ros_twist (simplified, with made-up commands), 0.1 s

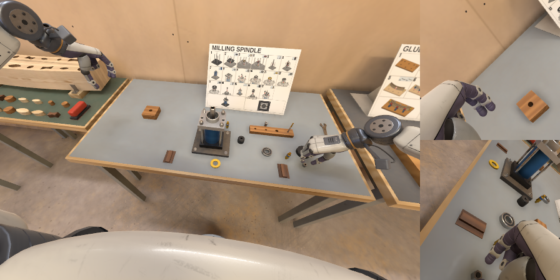R 462 -332 39, 0 0 -100, 14 99 0, 11, tips 15 28 124, 15 66 125, 7 44 75, -10 40 66, -21 39 59. L 570 453 258, 0 0 -100, -99 17 0, 61, tips 15 -9 124, 24 -84 125, 6 -85 125, -10 -40 66, -22 -39 60. Camera 124 10 549, 61 8 -79, 13 -99 0

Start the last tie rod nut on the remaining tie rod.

right_twist: {linear: {x: 0.006, y: -0.013, z: -0.077}, angular: {x: 0.00, y: 0.00, z: 0.00}}
right_gripper: {position: 0.011}
right_thumb: {thumb_x: 0.000, thumb_y: 0.000, thumb_z: 0.000}
right_index: {index_x: 0.000, index_y: 0.000, index_z: 0.000}
right_middle: {middle_x: 0.000, middle_y: 0.000, middle_z: 0.000}
right_ring: {ring_x: 0.000, ring_y: 0.000, ring_z: 0.000}
right_little: {little_x: 0.000, little_y: 0.000, little_z: 0.000}
left_twist: {linear: {x: 0.000, y: 0.000, z: 0.000}, angular: {x: 0.00, y: 0.00, z: 0.00}}
left_gripper: {position: 0.060}
left_thumb: {thumb_x: 0.000, thumb_y: 0.000, thumb_z: 0.000}
left_index: {index_x: 0.000, index_y: 0.000, index_z: 0.000}
left_middle: {middle_x: 0.000, middle_y: 0.000, middle_z: 0.000}
left_ring: {ring_x: 0.000, ring_y: 0.000, ring_z: 0.000}
left_little: {little_x: 0.000, little_y: 0.000, little_z: 0.000}
